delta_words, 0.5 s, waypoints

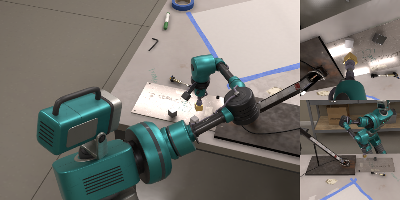R 165 1257 1391, 1 100 1, -91 0 40, 0. Camera 1333, -1 66 75, 100 2 0

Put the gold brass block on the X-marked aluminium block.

R left 14 down 6 near 26 tipnear 1
